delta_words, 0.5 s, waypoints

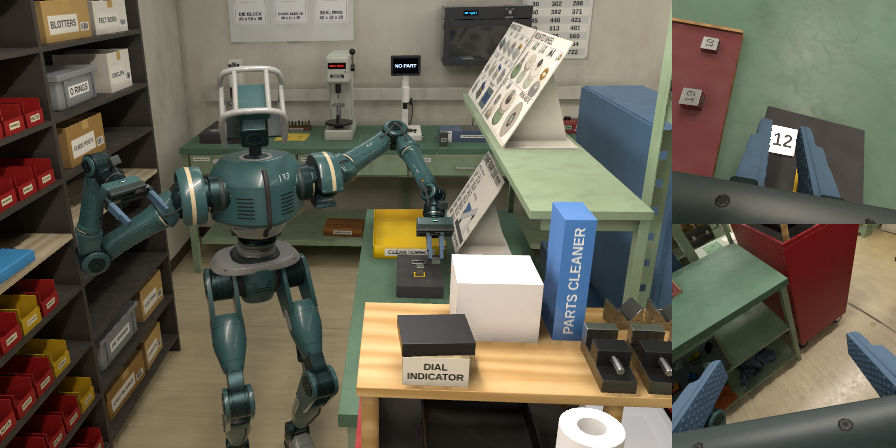R -500 542 1539, 70 52 -49, -57 -1 -82, 110. L 285 773 1765, -4 71 -70, -100 0 6, 23. Base. Camera 887, -1 35 94, 100 2 0

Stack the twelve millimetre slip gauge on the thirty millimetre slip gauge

R right 0 tipaway 0 L left 47 down 13 away 33 cw 2 close 23 B500500500
